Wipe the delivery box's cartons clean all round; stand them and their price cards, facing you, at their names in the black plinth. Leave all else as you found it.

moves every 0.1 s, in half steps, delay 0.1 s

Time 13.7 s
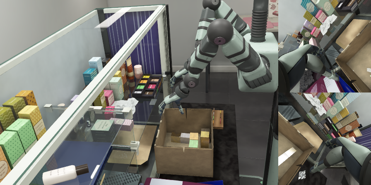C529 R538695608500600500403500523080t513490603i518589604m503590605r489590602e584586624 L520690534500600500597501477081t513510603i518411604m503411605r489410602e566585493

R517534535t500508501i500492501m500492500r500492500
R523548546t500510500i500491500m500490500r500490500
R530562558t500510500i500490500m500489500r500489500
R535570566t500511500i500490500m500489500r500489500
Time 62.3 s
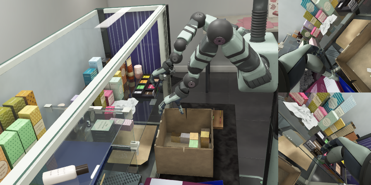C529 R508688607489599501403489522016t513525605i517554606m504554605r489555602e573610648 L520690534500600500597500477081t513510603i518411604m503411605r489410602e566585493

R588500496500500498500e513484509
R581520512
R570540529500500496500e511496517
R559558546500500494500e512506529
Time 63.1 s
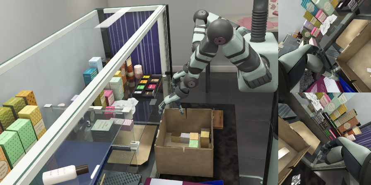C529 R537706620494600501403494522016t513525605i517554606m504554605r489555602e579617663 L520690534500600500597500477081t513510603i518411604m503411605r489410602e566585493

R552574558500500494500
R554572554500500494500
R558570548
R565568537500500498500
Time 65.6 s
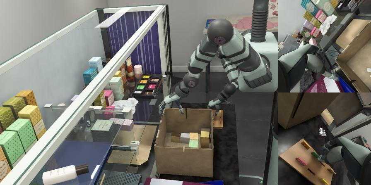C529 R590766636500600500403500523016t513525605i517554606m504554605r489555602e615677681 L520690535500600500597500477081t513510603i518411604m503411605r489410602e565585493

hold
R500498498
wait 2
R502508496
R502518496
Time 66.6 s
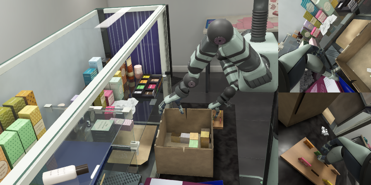C529 R590772635500600500403500523016t513525605i517554606m504554605r489555602e614681678 L520690535500600500597500477081t513510603i518411604m503411605r489410602e565585493

R502508498
hold
hold
Rt500503500i500497500m499498500r500498500
Rt500506500i500494500m499495500r500495500
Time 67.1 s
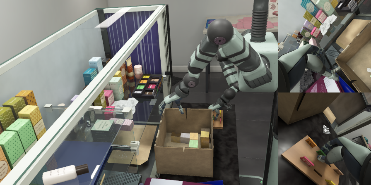C529 R590773635500600500403500523016t513525605i517554606m504554605r489555602e613681678 L520690535500600500597500477081t513510603i518411604m503411605r489410602e565585493

Ri500494500m500495500r500495500
Rt499506500i500493500m500495500r500495500
Rt499505500i500493500m500495500r500494500
Rt500506500m500495500r500494500
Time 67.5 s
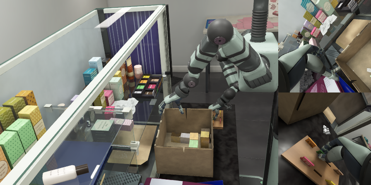C529 R590773635500600500403500523003t513531605i517547606m503548605r489549602e613681678 L520690535500600500597500477081t513510603i518411604m503411605r489410602e565585493

Rt500502500i500497499m500494500r500494500
R502494500t501505498i500496498m500499499r500494500
R502490500500502500500t501509496i500494497r500494500
R498480500t501512496i499493498
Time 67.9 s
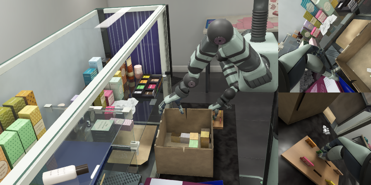C529 R590773636500600500403500523000t513532605i518544606m503545606r489542603e614681678 L520690535500600500597500477081t513510603i518411604m503411605r489410602e565585493

R490468501t501510496m500498499
R478456502t501509497e503470520
R466444500
R452434500
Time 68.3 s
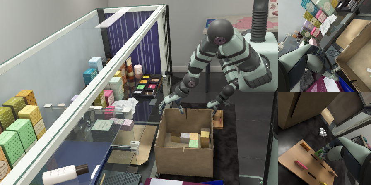C529 R586765636500600500403500524000t512533605i517544606m503546605r489539603e614674682 L520690535500600500597500477081t513510603i518411604m503411605r489410602e566585493

R440430500
R440434500
R444438500498500500500
R448442500e487432513
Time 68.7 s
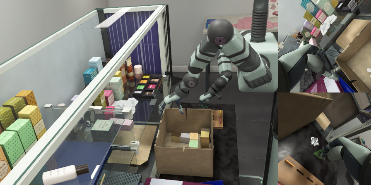C529 R573750636500600500403500523000t512533605i517544606m503546605r489539602e614660688 L520690535500600500597500477081t513510603i518411604m503411605r489410602e566585493

R452444500e466432502
R456448501e454436495
R450442500e434432481
R442432498500500498500e430426469
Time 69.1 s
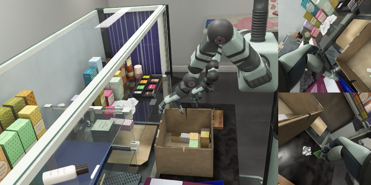C529 R561738637499600499403499523000t512533605i517544606m503546605r489539602e604645687 L520690535500600500597500477081t513510603i518411604m503411605r489410602e565585493

R441424490498500498500e442430468
R446424480496500498500e452436467
R452422469492500499500
R453422461490502499500
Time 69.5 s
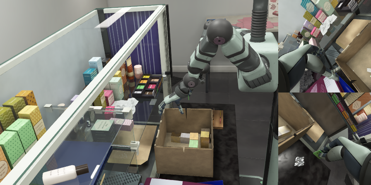C529 R548721634499600496403500522000t512533605i517544606m503546605r489539602e594630681 L520690535500600500597500477081t513510603i518411604m503411605r489410602e566585493

R455422455490502499500
R456422453488500499500
R457420455488500499500
R455420455488500499500e490462477
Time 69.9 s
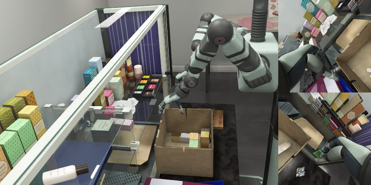C529 R538703624500599487403503523000t512533605i517544606m503546605r489539602e589617674 L520690534500600500597500477081t513510603i518411604m503411605r489410602e566585493

R455424457488500499500
R451430461490500501500
R442442474492500501500
R433458487494500500500
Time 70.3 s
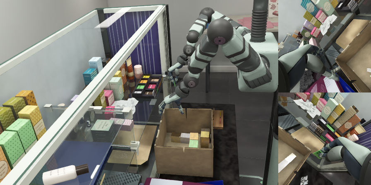C529 R526687615501598480403505523000t512533605i517544606m503546605r489539602e587611668 L520690535500600500597500477081t513510603i518411604m503411605r489410602e566585493

R424476500496500500500
R421492510
R429506513498500502500
R447518514
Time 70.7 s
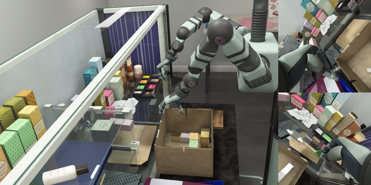C529 R509683615501597477403507523000t512533605i517544606m503546605r489539602e581612663 L520690534500600500597500477081t513510603i518411604m503411605r489410602e566585493

R469524510
R486526505
R498520500e490520499
R502514500e492518501
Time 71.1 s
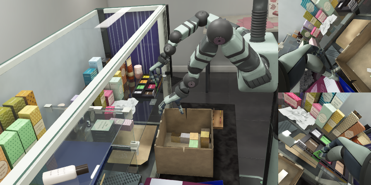C529 R502689617501597476403506523000t512533605i517544606m503546605r489539602e578616662 L520690534500600500597500477081t513510603i518411604m503411605r489410602e566585493

R502506502
hold
R504500500
hold
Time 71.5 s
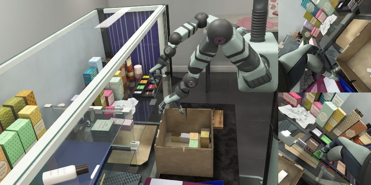C529 R502690617500597476403506523000t512533605i517544606m503546605r489539602e578617662 L520690534500600500597500477081t513510603i518411604m503411605r489410602e566585493

hold
Rt500509497m501497498
hold
R504498502
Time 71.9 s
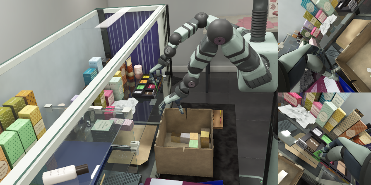C529 R502690617500597476403506523000t512533605i517544606m503546605r489539602e578617662 L520690534500600500597500477081t513510603i518411604m503411605r489410602e566585493

hold
hold
hold
R502498500502500500500
R502498502504502500500
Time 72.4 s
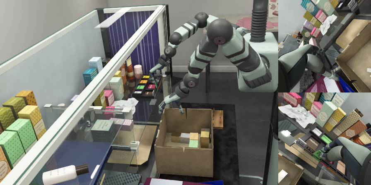C529 R503690617500597477403506523000t512533605i517544606m504546605r489539602e578617662 L520690534500600500597500477081t513510603i518411604m503411605r489410602e566585493

R502498502506504498500
R504502502504504498500
R504504500504502500500
R502506500
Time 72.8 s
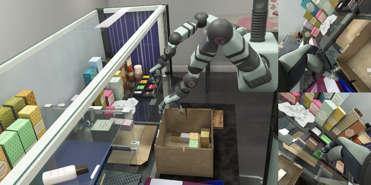C529 R503691618501598480404506525000t512533605i517544606m504546605r489539602e577616660 L520690534500600500597500477081t513510603i518411604m503411605r489410602e566585493

R502506500
R502506502
R504504502
R504498500
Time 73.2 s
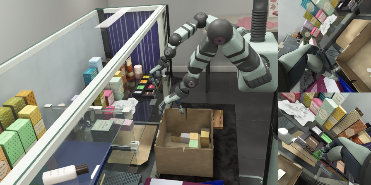C529 R503692618501598480403506525000t512533605i517544606m504546605r489539602e577617660 L520690534500600500597500477081t513510603i518411604m503411605r489410602e566585493

hold
hold
hold
hold
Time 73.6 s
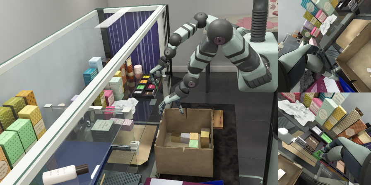C529 R503692618501598481403506525000t512533605i517544606m504546605r489539602e577616660 L520690534500600500597500477081t513510603i518411604m503411605r489410602e566585493

hold
R502498502
hold
R500500502t502509497m500498499
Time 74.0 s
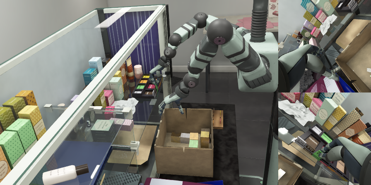C529 R503692618501598481403506525000t512533605i517544606m504546605r489539602e577616660 L520690534500600500597500477081t513510603i518411604m503411605r489410602e566585493

hold
R500502500
R500502500
R500502502
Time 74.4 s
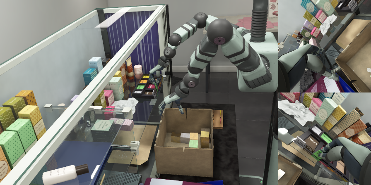C529 R502692618501598481403506525000t513533605i517544606m504546605r489539602e576617660 L520690534500600500597500477081t513510603i518411604m503411605r489410602e566585493

R500500502
R500500502
R500500502
R498500500
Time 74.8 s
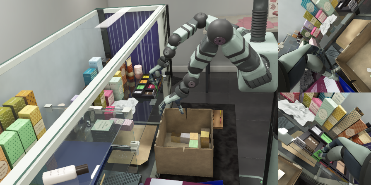C529 R502692618501598481404506526000t513533605i517544606m504546605r489539602e576617660 L520690534500600500597500477081t513510603i518411604m503411605r489410602e566585493

hold
R500500500
hold
hold
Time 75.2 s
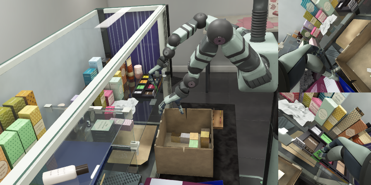C529 R501692618501598481404506525000t513533605i517544606m504546605r489539602e576617659 L520690534500600500597500477081t513510603i518411604m503411605r489410602e566585493

hold
R502496500
R504494500500500504500
R506494500503500512500
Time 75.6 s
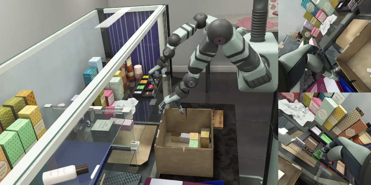C529 R501692618501598481403506526000t513533605i517544606m504546605r489539602e576617660 L520690534500600500597500477081t513510603i518411604m503411605r489410602e566585493

R510494499503500518500
R510494499503500516500
R508496499503500512500
R506498500501500508500
